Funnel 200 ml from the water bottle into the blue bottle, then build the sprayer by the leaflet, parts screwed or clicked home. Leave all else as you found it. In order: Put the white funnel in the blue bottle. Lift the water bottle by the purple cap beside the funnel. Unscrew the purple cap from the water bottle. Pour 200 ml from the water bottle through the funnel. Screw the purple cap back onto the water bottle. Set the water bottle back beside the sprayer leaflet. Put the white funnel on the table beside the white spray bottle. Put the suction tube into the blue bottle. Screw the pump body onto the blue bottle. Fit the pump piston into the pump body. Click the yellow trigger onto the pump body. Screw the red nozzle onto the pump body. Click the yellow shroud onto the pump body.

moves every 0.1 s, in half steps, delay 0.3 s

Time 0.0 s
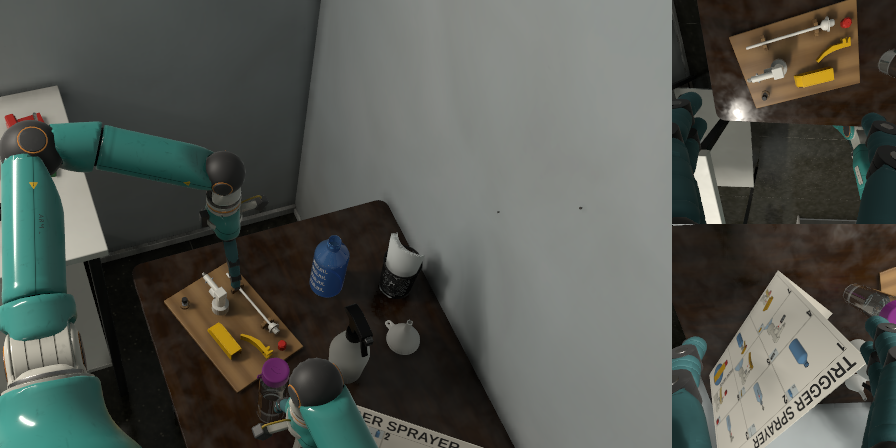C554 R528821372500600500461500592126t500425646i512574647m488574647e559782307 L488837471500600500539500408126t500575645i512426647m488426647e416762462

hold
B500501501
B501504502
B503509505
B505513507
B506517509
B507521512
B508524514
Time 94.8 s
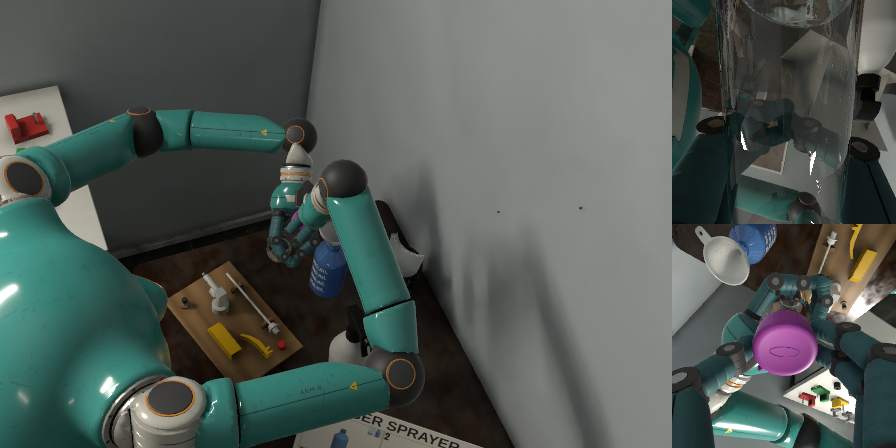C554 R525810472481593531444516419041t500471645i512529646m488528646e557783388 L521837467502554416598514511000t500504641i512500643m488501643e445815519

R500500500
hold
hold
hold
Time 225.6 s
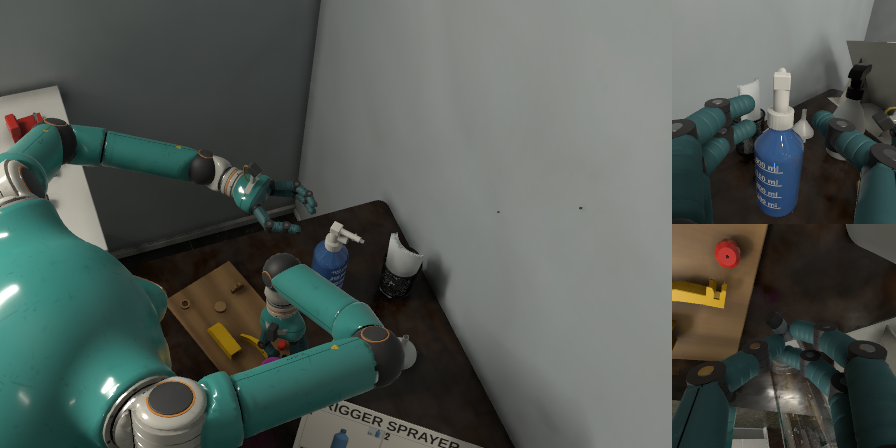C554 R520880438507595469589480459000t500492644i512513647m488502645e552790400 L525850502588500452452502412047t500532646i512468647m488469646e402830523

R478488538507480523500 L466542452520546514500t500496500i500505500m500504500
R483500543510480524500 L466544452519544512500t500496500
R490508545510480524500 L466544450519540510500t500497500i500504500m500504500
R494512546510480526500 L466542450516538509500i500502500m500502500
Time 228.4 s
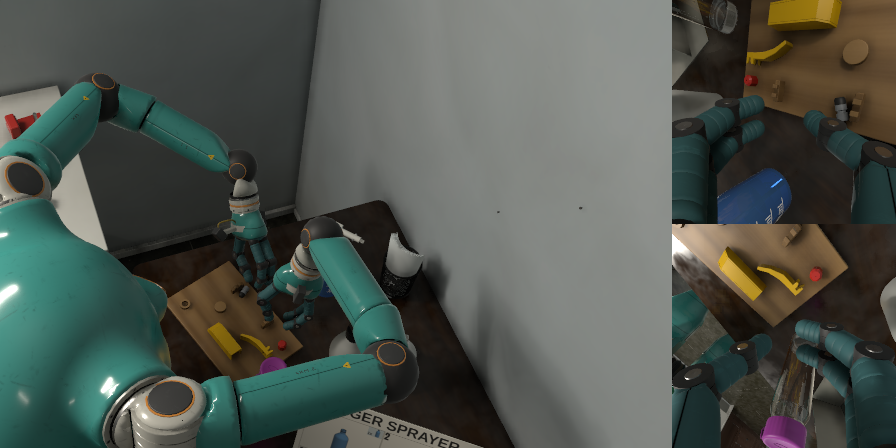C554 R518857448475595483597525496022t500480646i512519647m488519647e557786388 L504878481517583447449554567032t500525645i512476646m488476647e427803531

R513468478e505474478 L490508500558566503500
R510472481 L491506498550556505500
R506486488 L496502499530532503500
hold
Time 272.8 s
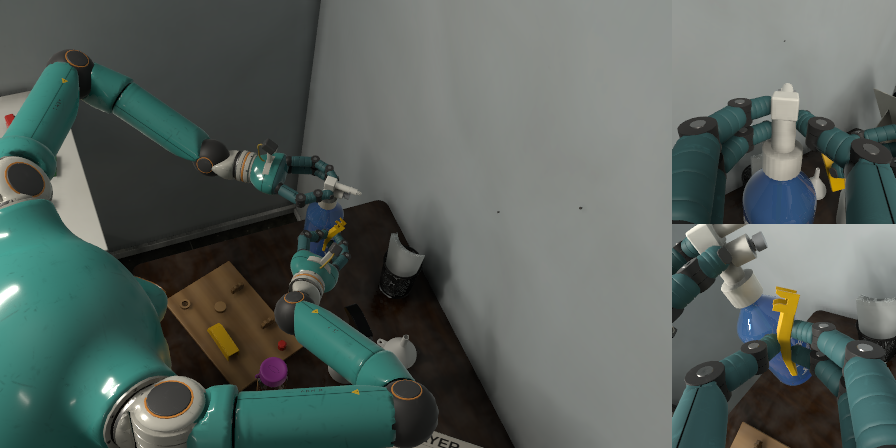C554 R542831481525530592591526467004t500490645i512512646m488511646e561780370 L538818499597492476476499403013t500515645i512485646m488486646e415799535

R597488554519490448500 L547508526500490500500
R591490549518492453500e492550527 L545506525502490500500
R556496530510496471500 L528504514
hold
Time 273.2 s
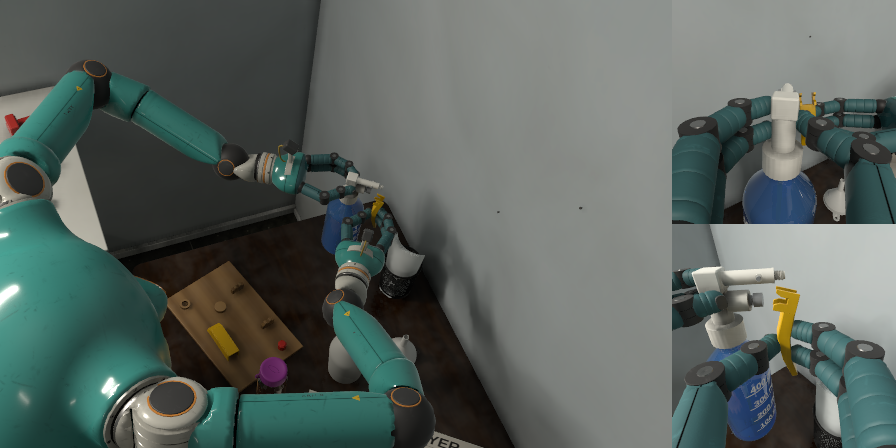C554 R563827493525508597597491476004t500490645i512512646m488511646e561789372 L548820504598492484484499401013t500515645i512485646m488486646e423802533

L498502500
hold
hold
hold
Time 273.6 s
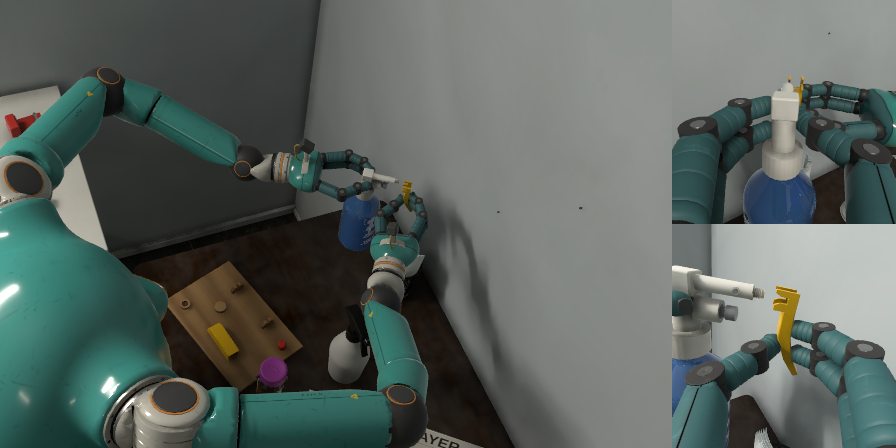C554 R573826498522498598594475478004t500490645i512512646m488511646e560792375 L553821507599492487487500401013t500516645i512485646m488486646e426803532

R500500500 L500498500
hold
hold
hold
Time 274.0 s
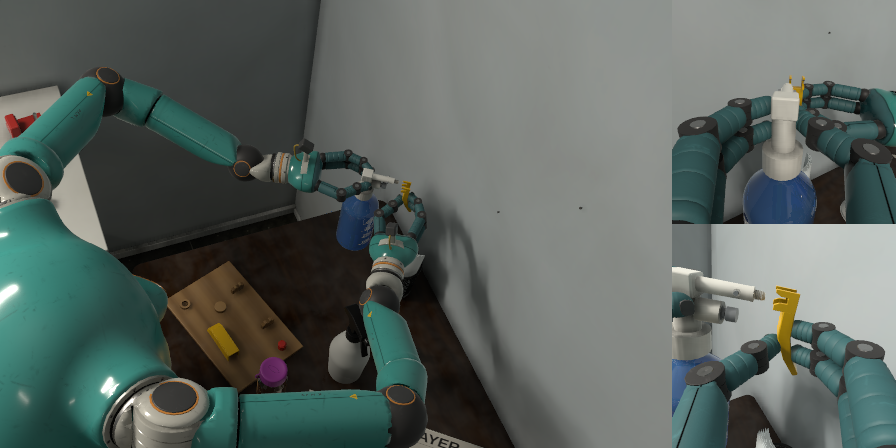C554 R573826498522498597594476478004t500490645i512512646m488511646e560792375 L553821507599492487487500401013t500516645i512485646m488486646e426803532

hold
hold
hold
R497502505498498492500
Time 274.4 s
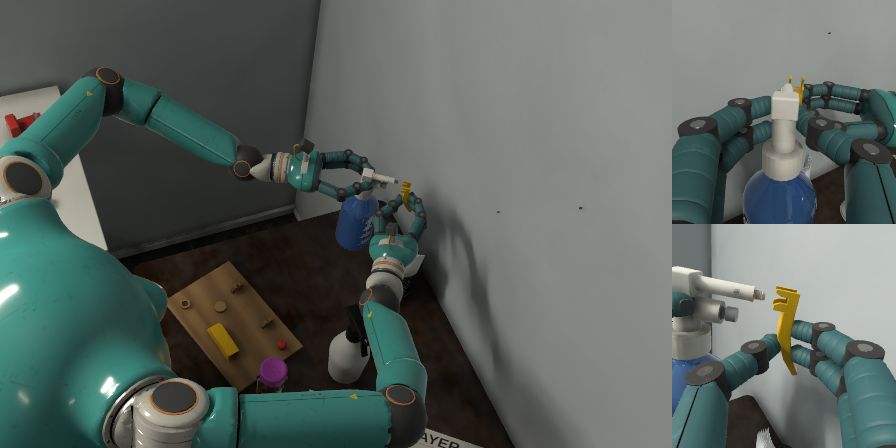C554 R573826498522498597594476478004t500490645i512512646m488511646e560793375 L553821507599492487487500401013t500516645i512485646m488486646e426803532

R494502512497498486500
R495502514496500482500
R496502511496500484500
R497502507498500490500
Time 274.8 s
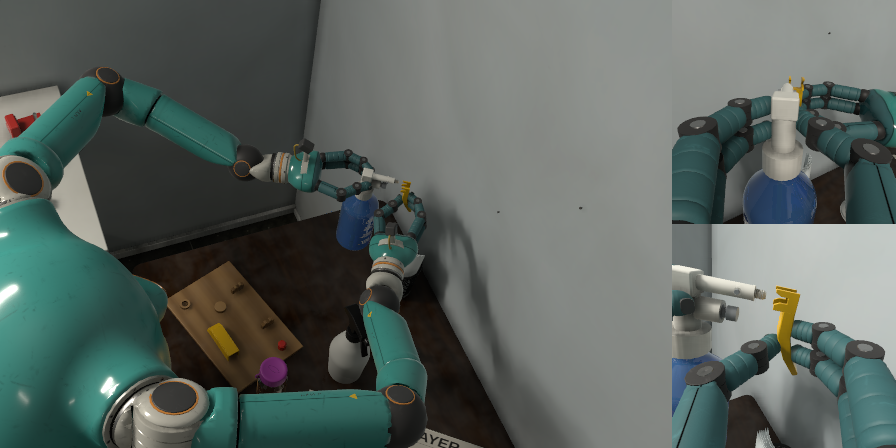C554 R573826499521498598594472479004t500490645i512512646m488511646e559792376 L553821507599492487487500401013t500516645i512485646m488486646e426803532

L502498500
hold
L500498500
hold
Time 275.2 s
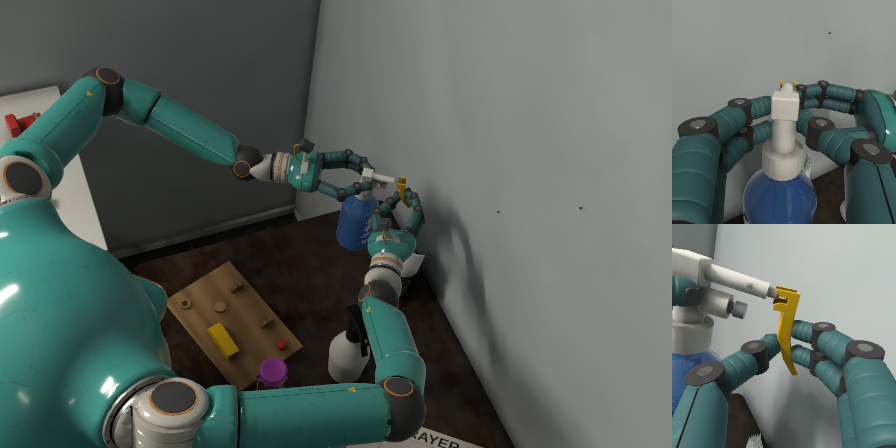C554 R572827501521498598591463480004t500490645i512512646m488511646e559792378 L553821507599492487487500401013t500516645i512485646m488486646e426803532

Rt500520489i500481491m500482491
R498498499
R496496499
R492498502
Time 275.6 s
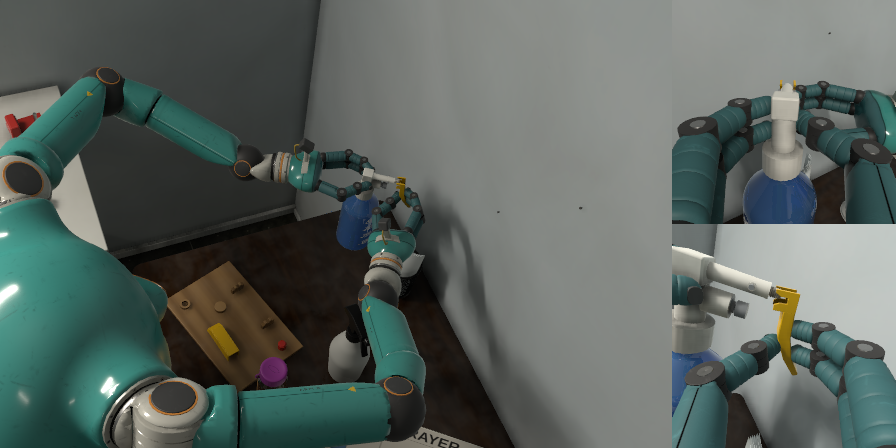C554 R572827501521498598591463480004t500490645i512512646m488511646e559792378 L553821507599492487487500401013t500516645i512485646m488486646e426803532

R490500502
R490500500
R490500500
R490500500
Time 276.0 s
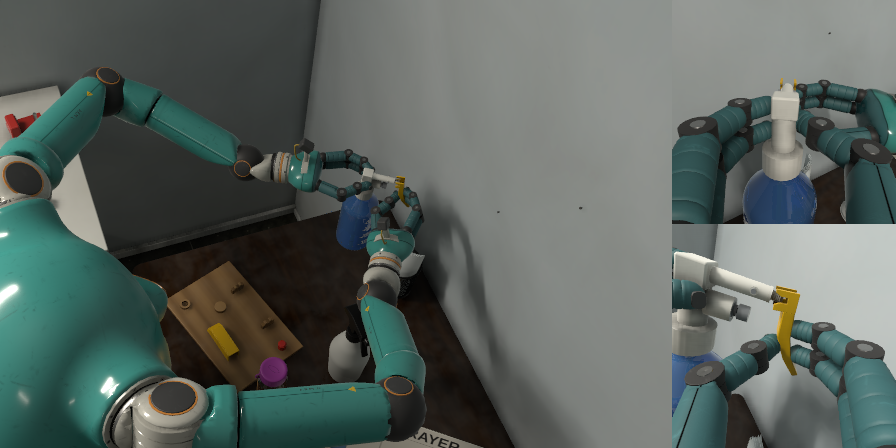C554 R571826501521498598591463480004t500490645i512511646m488510646e559792378 L553821507599492487487500401013t500516645i512485646m488486646e426803532

R490500502
R492500502
R490500502
R490500500
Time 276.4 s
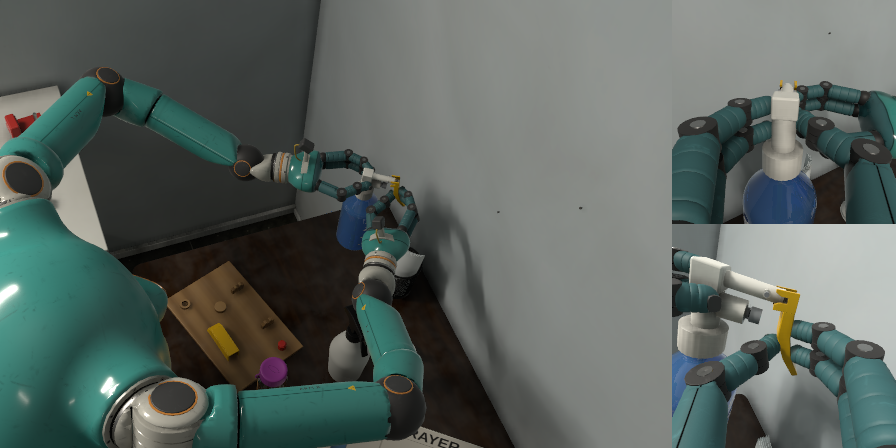C554 R569826501521498598591463480004t500490645i512511646m488510646e559792378 L553821507599492487487500401013t500516645i512485646m488486646e426803532

R490500500
R490500502
R488500503
hold
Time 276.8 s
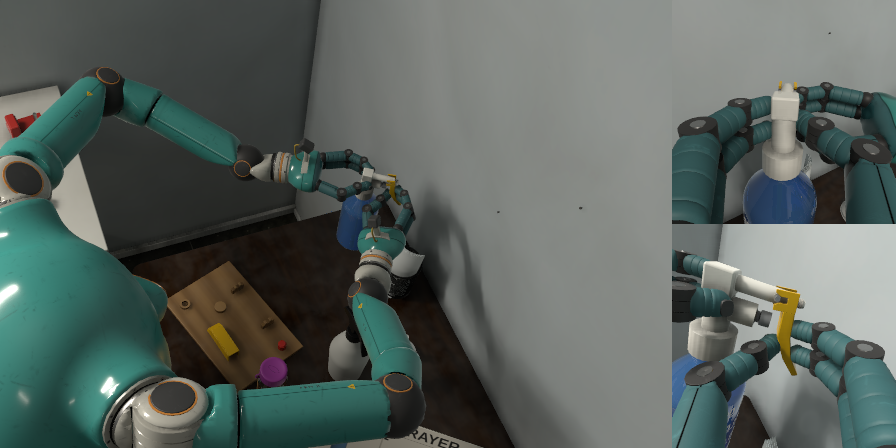C554 R567826502522498598591463479004t500490645i512512646m488510646e559792379 L553821507599492487487500401013t500515645i512485646m488486646e426803532

hold
hold
R500500500
R502500500
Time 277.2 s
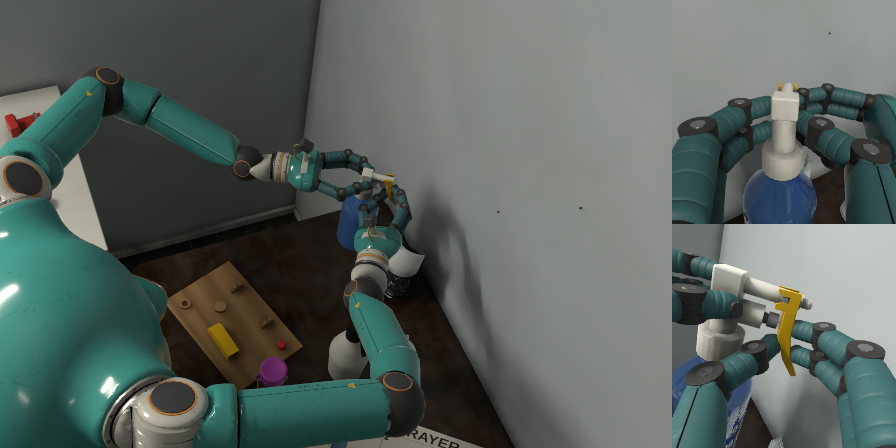C554 R566826502522498598591463479004t500490645i512512647m488510646e559792379 L553821507599492487487500401013t500515645i512485646m488486646e426803532

hold
Rt500516493i500485494m500488495
Rt500505498i500495498m500496498
Rt500499500i500501500m500501500
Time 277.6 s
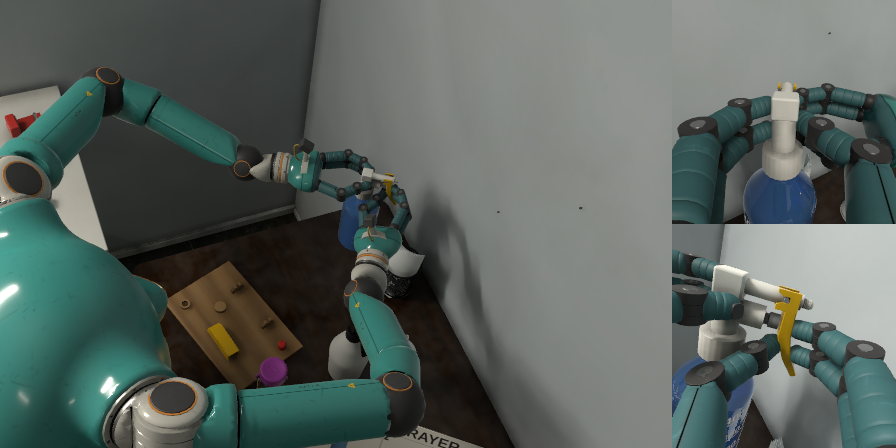C554 R566826502521498598591463480004t500490645i512512647m488510646e559792379 L553821507599492487487500401013t500516645i512485646m488486646e426803532

Rt500498500i500502500m500502500
Rt500497500i500503500m500503500
Rt500497500i500504500m500504500
Rt500495499m500504500
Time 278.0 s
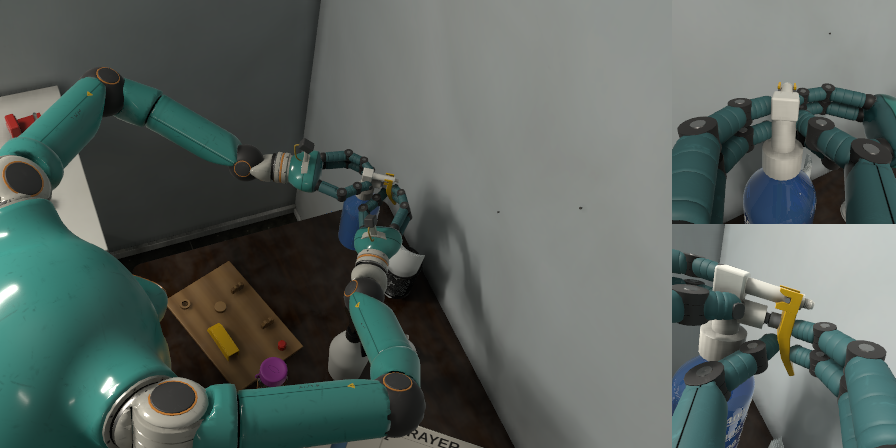C554 R566826502521498598591463480007t500488646i512514647m488511646e559792379 L553821507599492487487500401013t500516645i512485646m488486646e426803532

Ri500501500m500504501
Rt500497500
hold
R499500494t500503501i500495500m500496500
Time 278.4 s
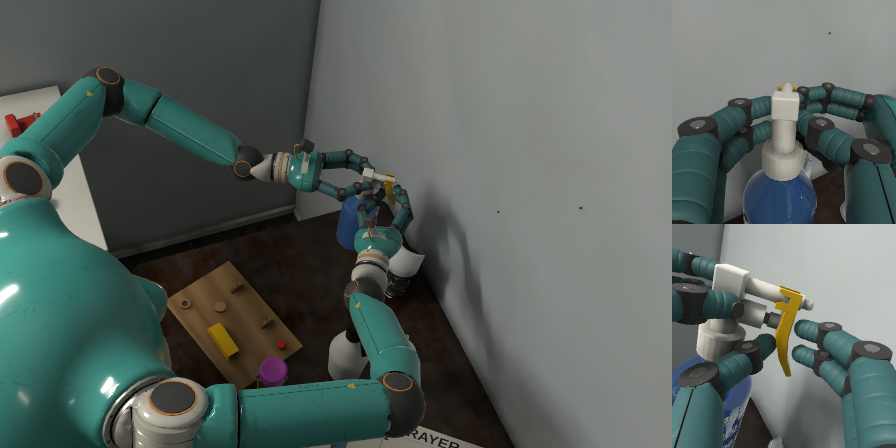C554 R566826502521498598591463480016t500483645i512517647m488515646e559792379 L553821507599492487487500401013t500516645i512485646m488486646e426803532

R491500469m500495500 L500498502
R483502442501502504500t500505500i500495500 L499498502
R468502433499504521500t500503499i500497499m500497499 L490498502
R454500437495506540500t500505498i500495498m500496498 L482498502
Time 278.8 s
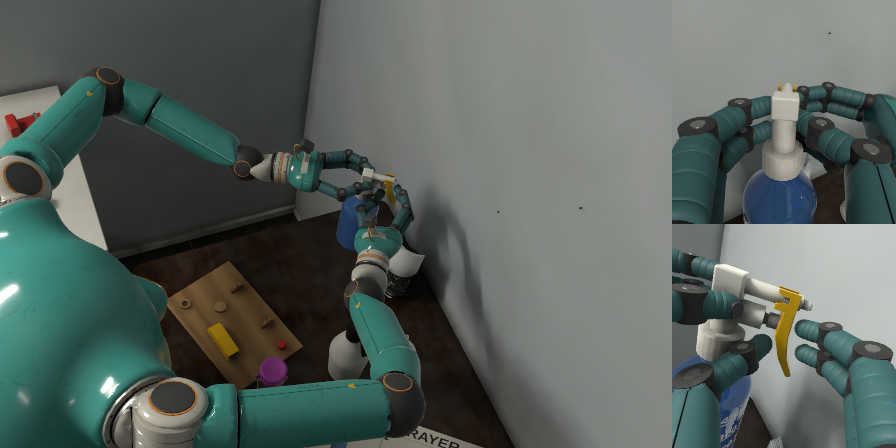C554 R566826501521498598591463480015t500483646i512515647m488515647e559791377 L553821507599492487487500401013t500516645i512485646m488486646e426803532

R438498445492508561500t500503499i500498499m500498499 L476496502
R427500449487512577500t500498500i500503500m500503500e502462473 L469496499
R427506449486516583500t500492501i500508501m500508501e502462481 L467496499
R429516449486520583500t500494501i500506501m500506501 L467496499e473486508
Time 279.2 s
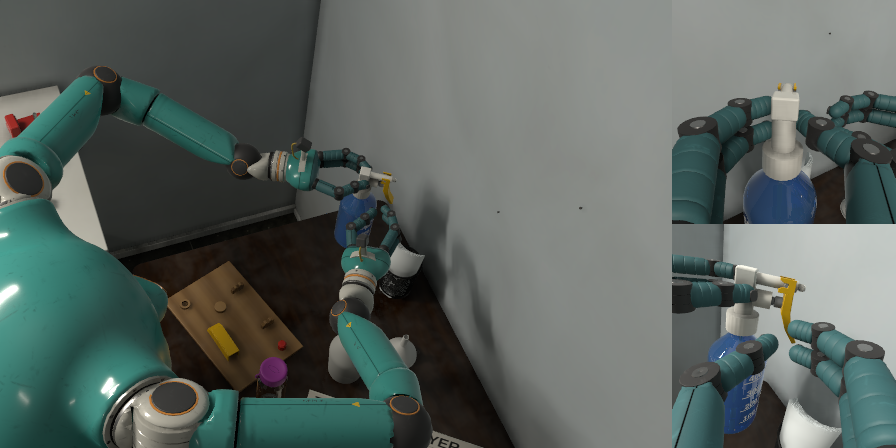C554 R558827487525506597596483476005t500488644i512510646m488510646e561787366 L551821508599492487487500401013t500516645i512485646m488486646e423802533

R433530452482526580500t500493501i500508501m500508501 L467498498e473486508
R441538456478532575500i500505500m500504500 L467494498
R445554459476536573500t500494500i500506500m500506500 L467498499
R450562460473540570500t500497500i500503500m500503500 L469496501
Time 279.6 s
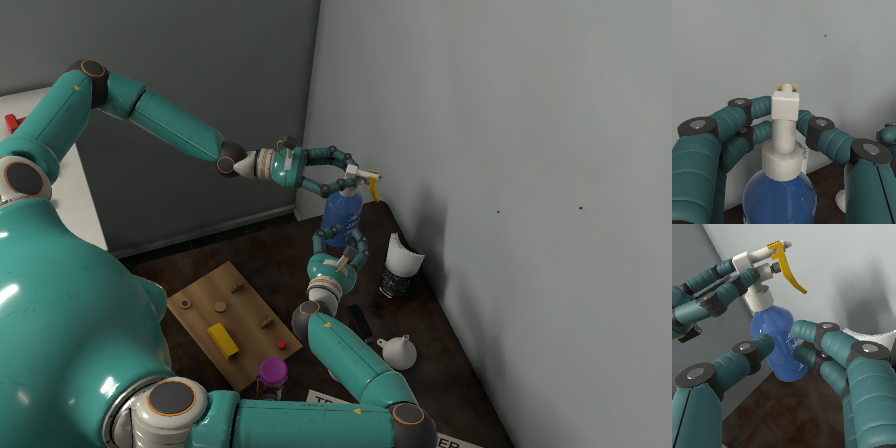C554 R541830476526531591584539463017t500482645i512516647m488516646e561781363 L544820508599492487487500401013t500516645i512485646m488486646e417800535

R454570461470544566500t500495500i500505500m500505500 L471496499
R461574464468548565500m500504500 L471498499
R468574468468554559500t500496500i500504500m500504500 L473496498
R475570471467558553500i500503500m500503500 L475496498
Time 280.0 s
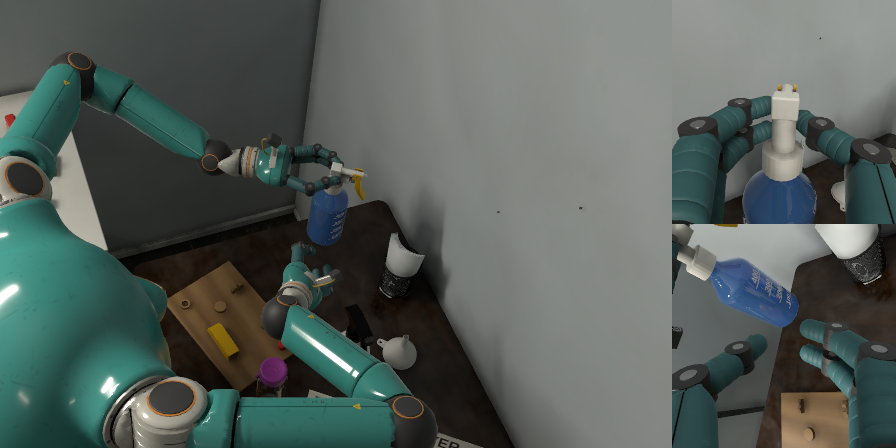C554 R529843466525561575539565435028t500477646i512522647m488522647e561784369 L536820508599492487487500401013t500516645i512485646m488486646e411798536

R482568475466562549500 L479498499
R487566480465564543500t500499500 L482498500
R492564485463568537500i500501500m500501500 L482498500
R499562486463570533500 L481496498
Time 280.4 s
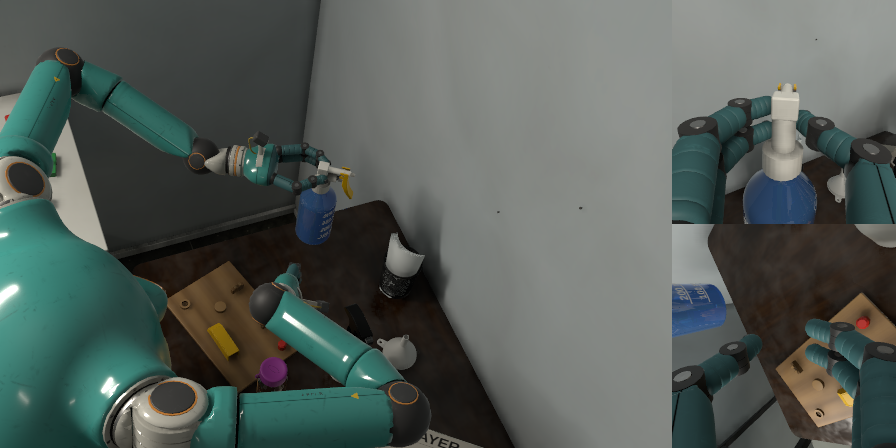C554 R523859459519585548480552417037t500472646i512526647m488526647e559791377 L531819507599492487487500401013t500516645i512485646m488486646e406797536

R501562487462572531500 L484496500
R502556489463566527500 L485498499
R501534494477540518500
R501512498493514506500
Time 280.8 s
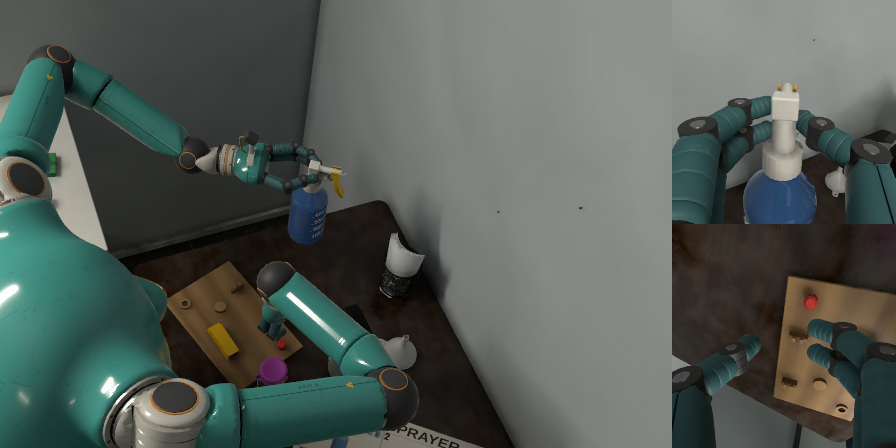C554 R521874454509598515428517433039t500472646i512527647m488527647e556800386 L526819507599492487487500401013t500516645i512485646m488486646e402795536

L500498498
R500500498
hold
hold
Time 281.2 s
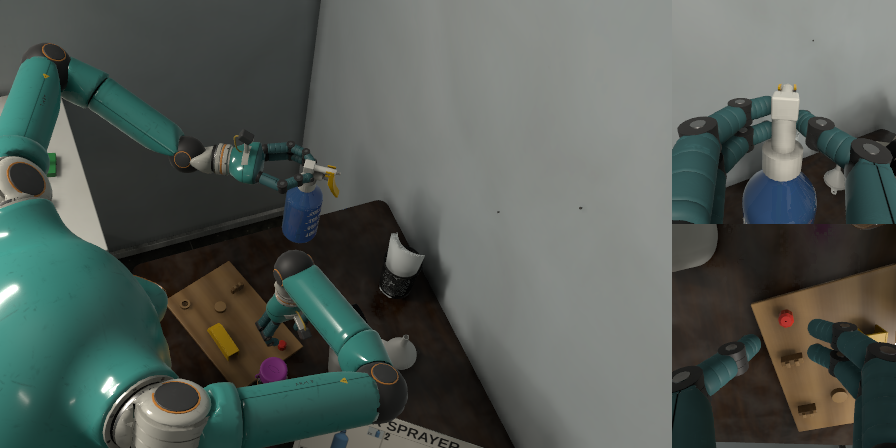C554 R521880453500600500412500452039t500472646i512527647m488527647e555803389 L525819507599492487487500401013t500516645i512485646m488486646e401795536

hold
hold
hold
hold
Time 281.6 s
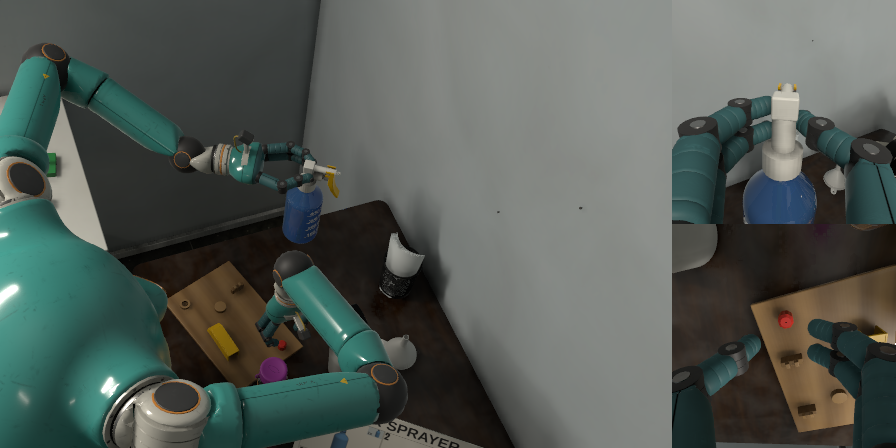C554 R521880453500600500412500452039t500472646i512527647m488527647e555803388 L525819507599492487487500401013t500516645i512485646m488486646e401795536

Re502482508
Re503466514
Re501464514
hold
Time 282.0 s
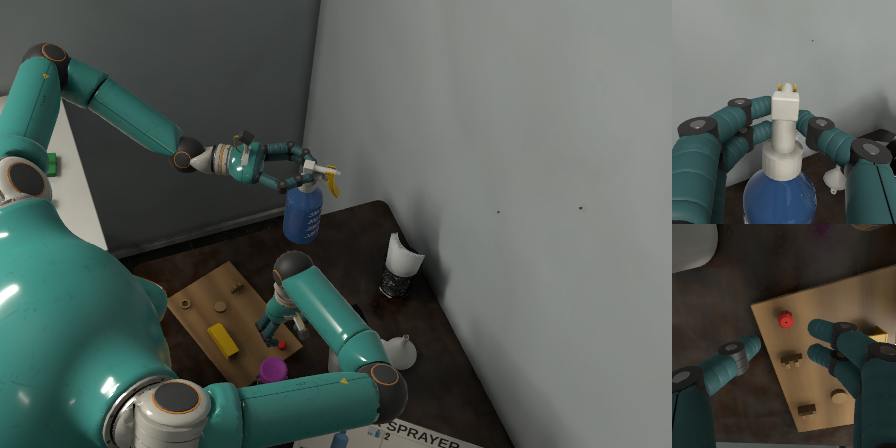C554 R521880453500600501412500452039t500472646i512527647m488527647e555802389 L525819507599492487487500401013t500516645i512485646m488486646e401795536

hold
hold
hold
R500516500
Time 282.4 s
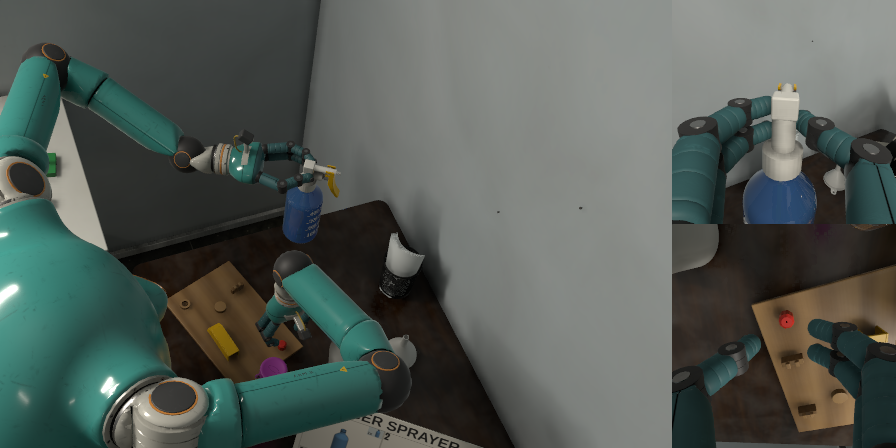C554 R521880453500600501412500452039t500472646i512527647m488527647e555797391 L525819507599492487487500401013t500516645i512485646m488486646e401795536

R500534502t500501500i500499500m500499500
R500542502
R502542501
R500542500i500499500m500499500e492518508
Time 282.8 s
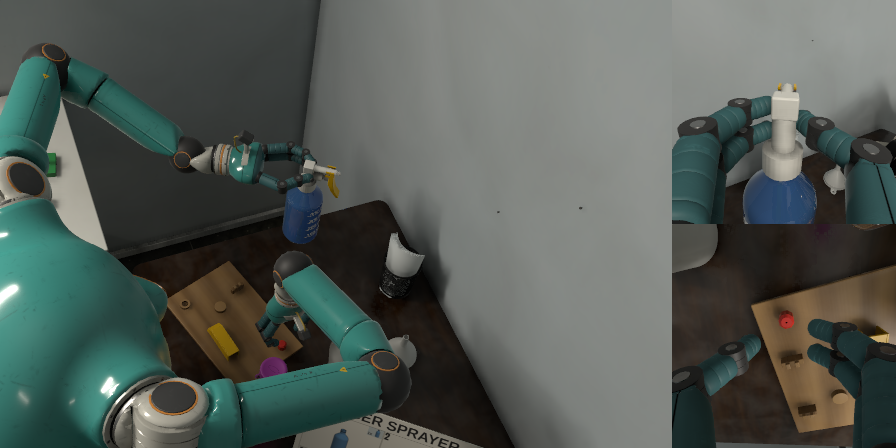C554 R521883453500600500412500452039t500472646i512527647m488527647e555799391 L525819507599492487487500401013t500516645i512485646m488486646e401795536

R500538500
R500522502500500500500
hold
hold
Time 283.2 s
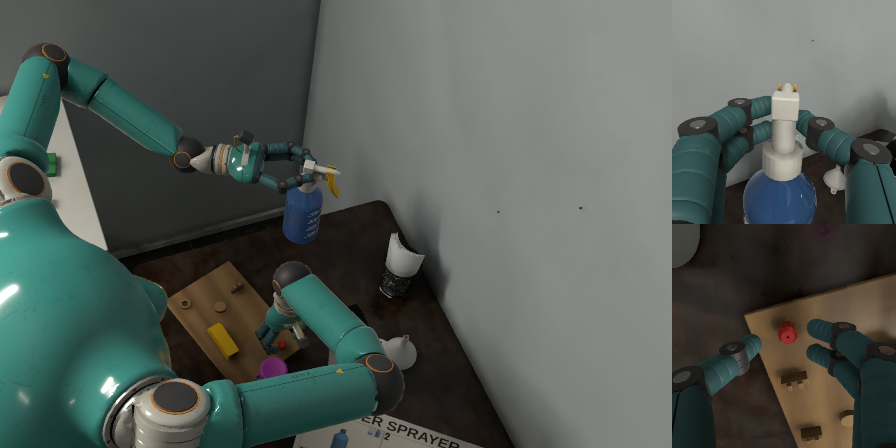C554 R521892453500600500412500452037t500473646i512526647m488526647e553804393 L525819507599492487487500401013t500516645i512485646m488486646e401795536

Rt500505500i500495500m500496500
Ri500494500m500495500
Rt500505500i500494500m500495500
Rt500505500i500494500m500495500
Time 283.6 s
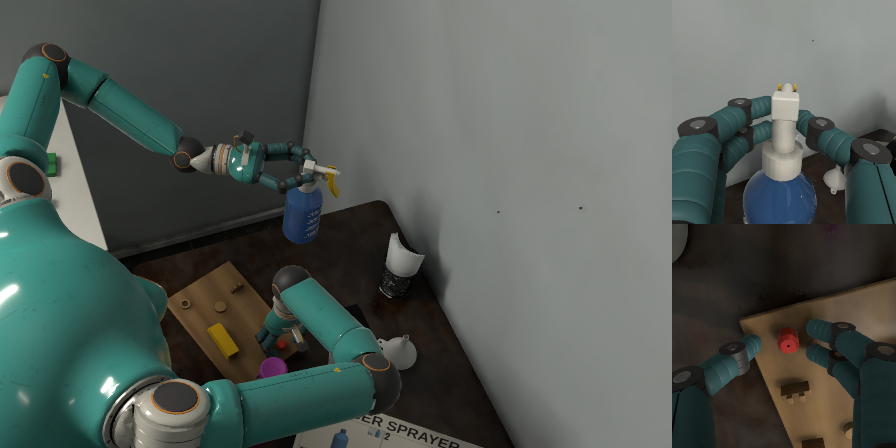C554 R521894453500600500412500452036t500473646i512526647m488526647e553804393 L525819507599492487487500401013t500516645i512485646m488486646e401795536

Rt500505500i500494500m500495500
Rt500505500i500494500m500495500
Rt500505500i500494500m500495500
Rt500505500i500494500m500495500
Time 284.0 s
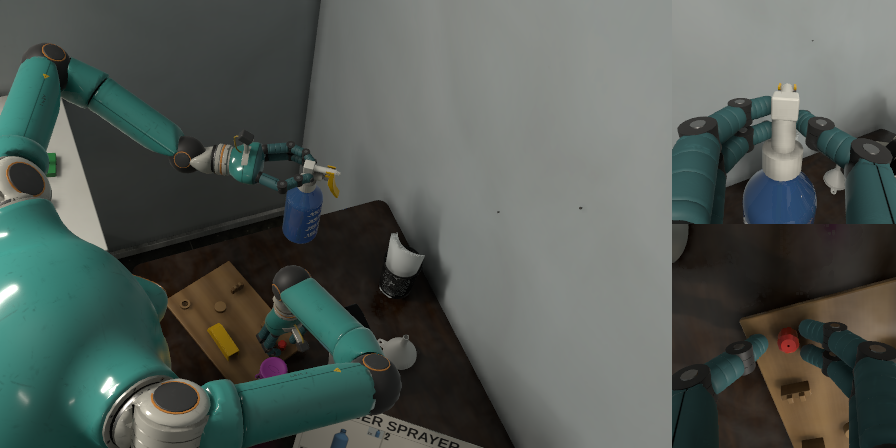C554 R521894453500600500412500452023t500480646i512519647m488520647e553804393 L525819507599492487487500401013t500516645i512485646m488486646e401795536

Rt500505500i500494500m500495500
Rt500505500i500494500m500495500
Rt500502499i500498499m500498499
Rt500506497i500496497m500496498
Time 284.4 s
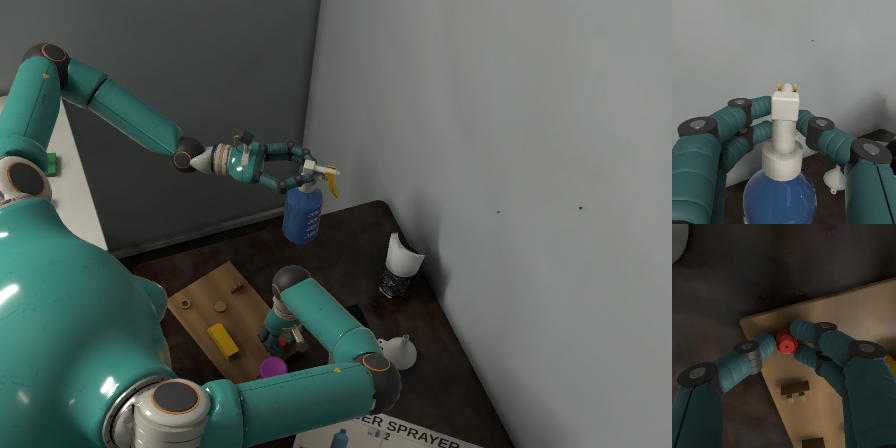C554 R521894453500600500412500452011t500485646i512512647m488514647e553804393 L525819507599492487487500401013t500516645i512485646m488486646e401795536

Rt500509495i500493496m500494497
Rt500510495m500493497
Ri500493497
Rm500493497
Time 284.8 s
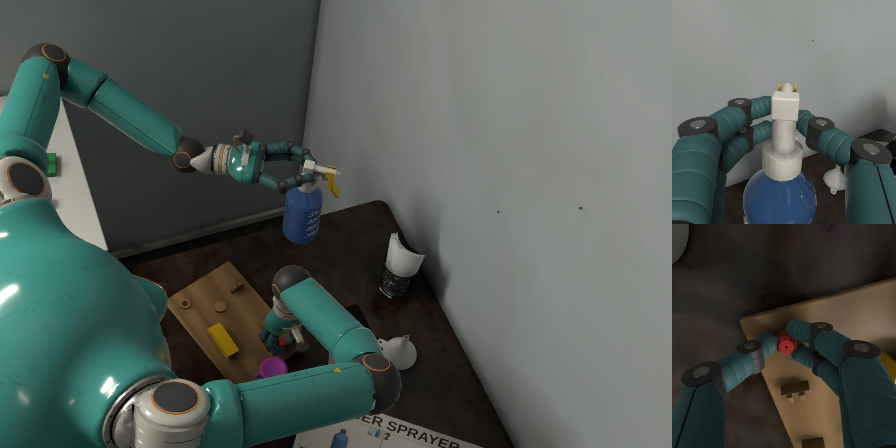C554 R521894453500600500412500452008t500487646i512510647m488513647e553804393 L525819507599492487487500401013t500516645i512485646m488486646e401795536

R500492500t500509497
R500454500
R500414500
R500396500502500501500 L496496499
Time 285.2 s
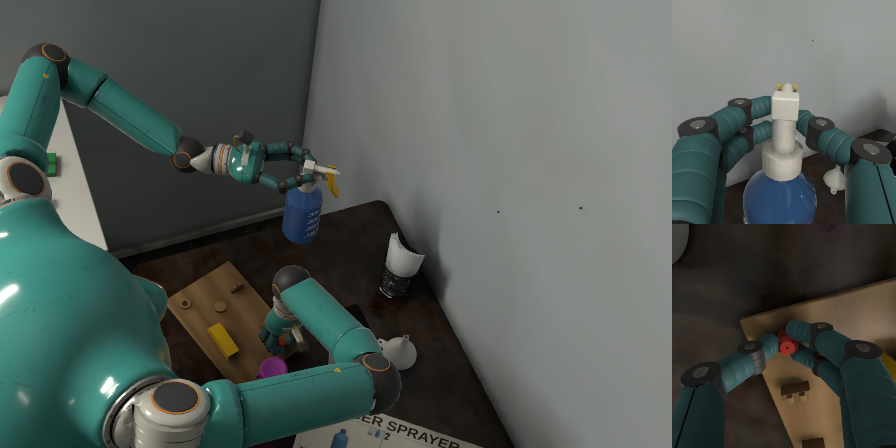C554 R521894453500600500412500452007t500488645i512510646m488513646e553804393 L525819507599492487487500401013t500516645i512485646m488486646e401795536

R500396500506500507500 L491496498500502500500
R505398503512502516500 L482492494500508500500
R509400504520502526500 L471488488500512500500
R513402503532502540500 L457482483498516499500e465472500
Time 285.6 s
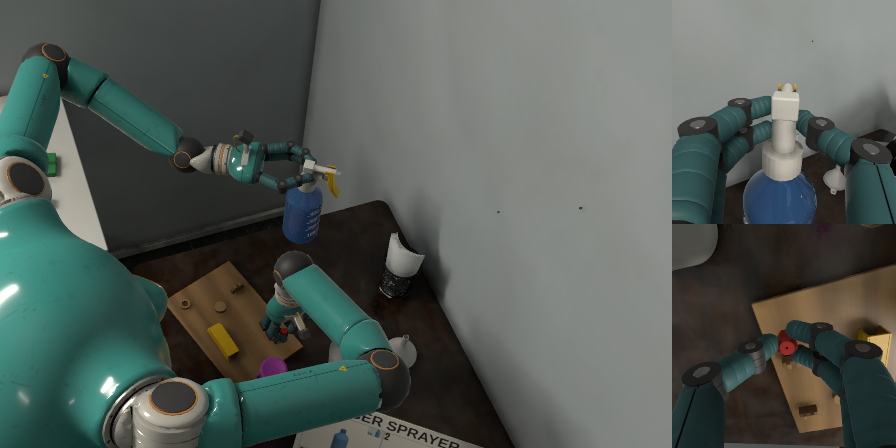C554 R521875454499600502412500452007t500487645i512510646m488513646e556793389 L524819507599492487487500401013t500516645i512485646m488486646e400795536

R515404505540504550500e517486387 L450478479498520499500
R516404507546504555500 L457476473500524498500
R515400511548504557500 L467476473501526498500
R515404511549504559500 L483486469500526500500
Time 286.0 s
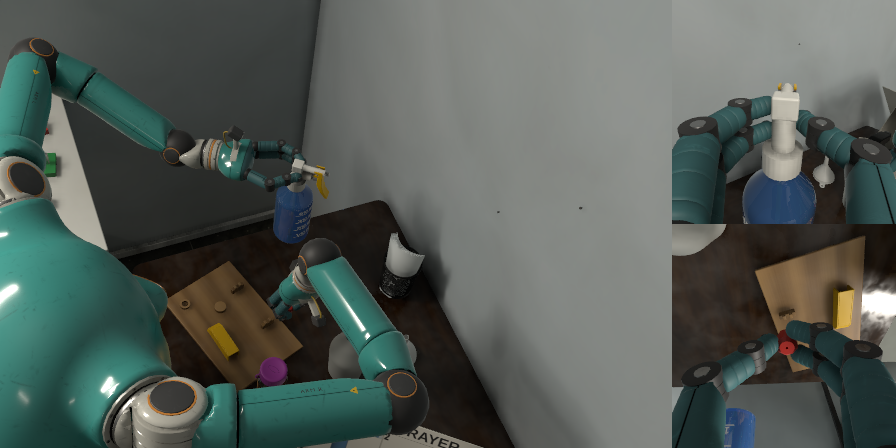C554 R523853455476595521413489452007t500488645i512510646m488513646e561787369 L517816504597492477477499403013t500516645i512485646m488486646e393789536

R513404511549504559500 L496486466500528500500
R511406510547504559500 L503486460500528498500
R507406513545504561500 L504486456500528498500
R504408518545502561500e473614500 L498484447498530500500
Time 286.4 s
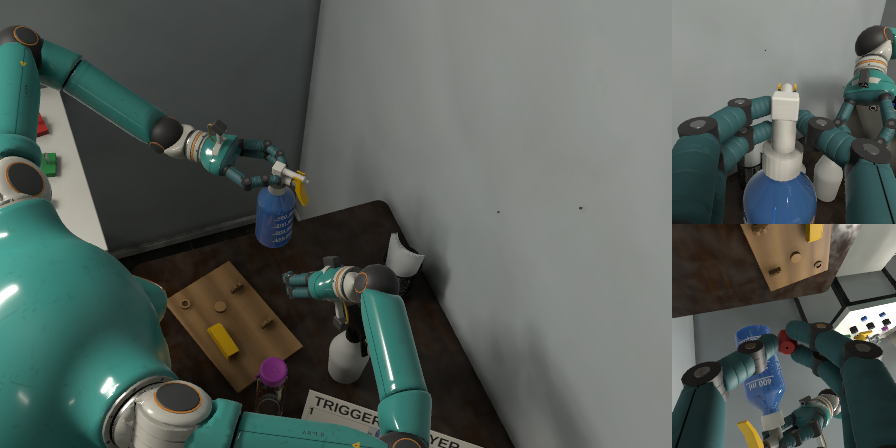C554 R525830458443564552420471448007t500488645i512510646m488513646e559793351 L511812498591491459459500409013t500516645i512485646m488486646e392784536

R502416516540502558500e461634519 L494480446499530502500
R502450508525502537500e469592517 L494486464500518500500
R500484502509500514500 L497494486
R499500502 L498500499500502500500
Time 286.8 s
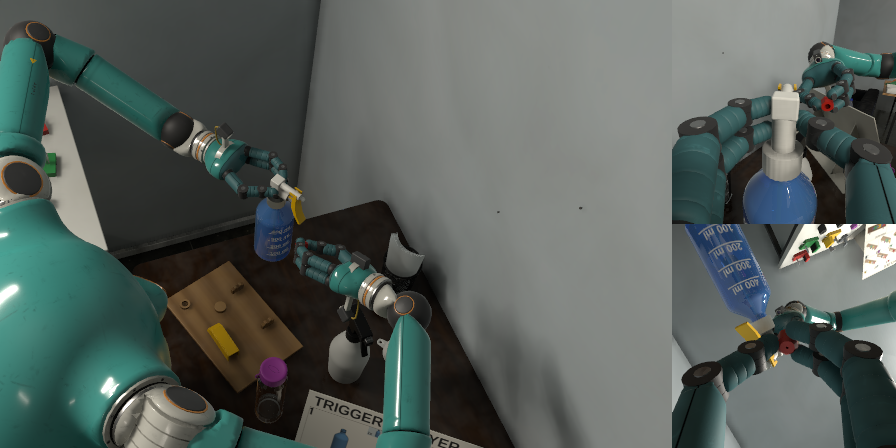C554 R526808461427514567434459437007t500488645i512510646m488513646e554815349 L510808487580491440440499420013t500516645i512485646m488486646e399781537

R499502502500500502500
hold
L502498500
hold
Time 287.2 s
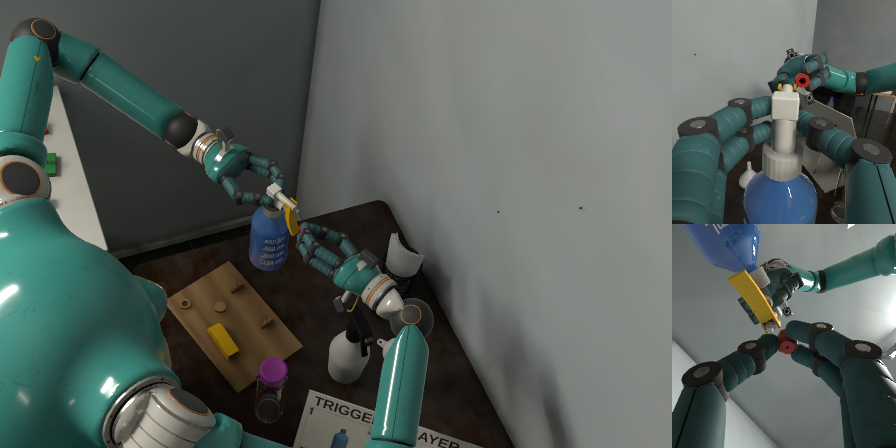C554 R527803462427501568438456434007t500488645i512510646m488513646e552819351 L509807483576491436436499424013t500516645i512485646m488486646e399780537

hold
hold
hold
R501502512e498512517
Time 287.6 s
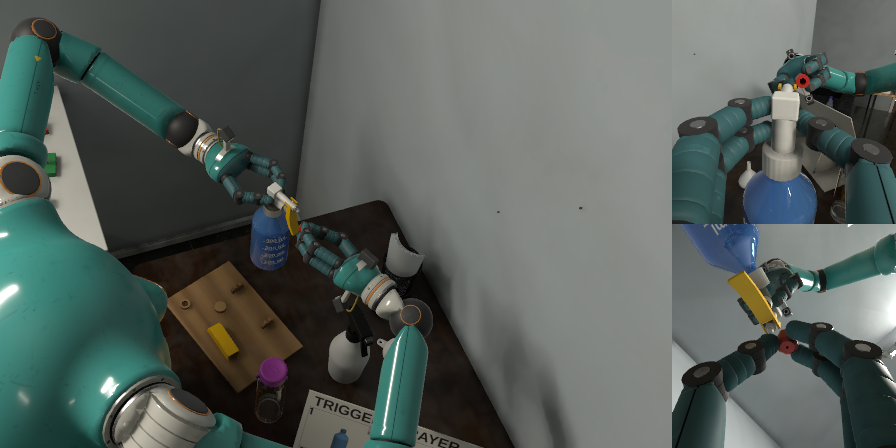C554 R526803462427500568439456434007t500488645i512510646m488513646e552819351 L510807483576491436436500424013t500516645i512485646m488486646e399780537

R502504524e493522532
R500504529499498502500
R500502527
R494504520
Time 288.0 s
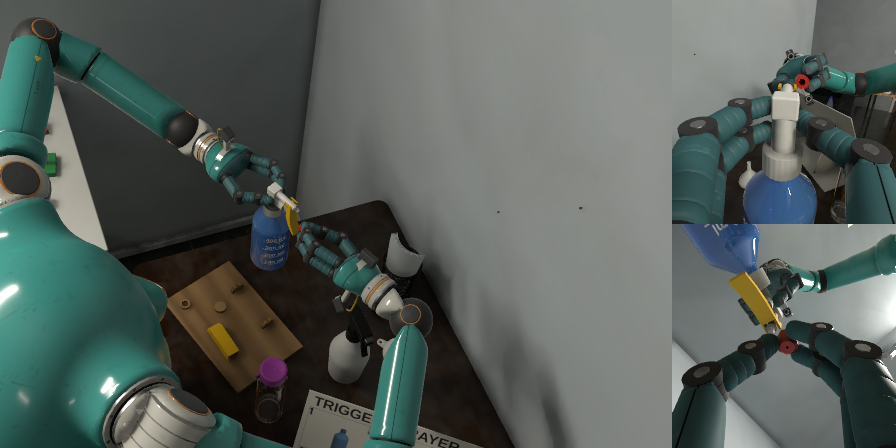C554 R527804463427500568439456434007t500488645i512510646m488513646e551822354 L510807483576491436436500424013t500516645i512485646m488486646e399780537

R491500512
R490500509
R493500506
R495500505t500509496i500494498m500492497
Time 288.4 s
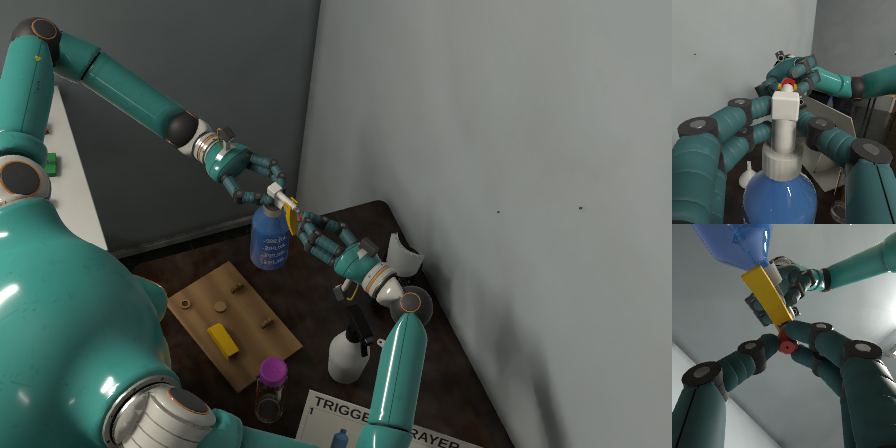C554 R526805469426500568440455434007t500488645i512510646m488513646e551823359 L510807483576491436436500424013t500516645i512485646m488486646e399780537

R493500506
R493500506
R495500503
R497500503
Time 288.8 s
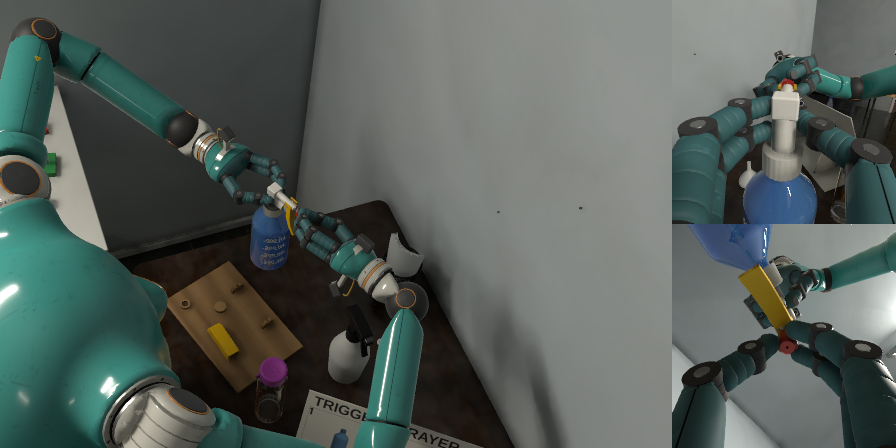C554 R525804470426500568440455434007t500488645i512510646m488513646e551823360 L510807483576491436436500424013t500516645i512485646m488486646e399780537

hold
hold
hold
hold
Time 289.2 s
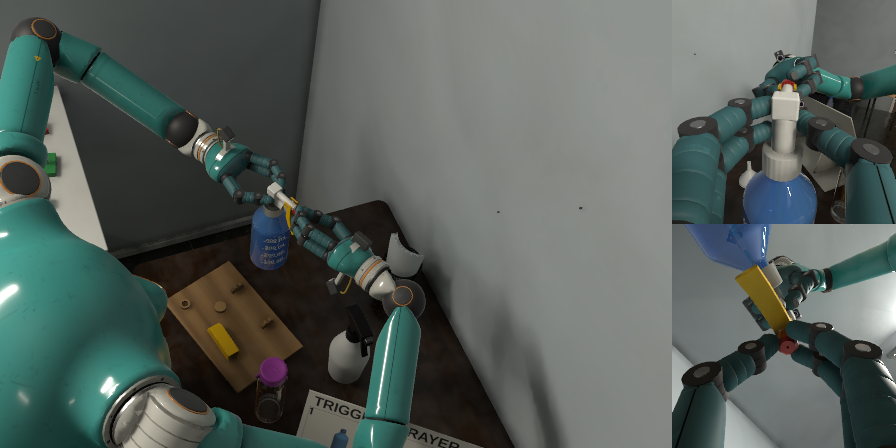C554 R524804471426500568439455434006t500488645i512510646m488513646e551823361 L509807484576491436436500423013t500516645i512485646m488486646e399780537

hold
R498500500
R498500500495500503500
R498500500471500525500
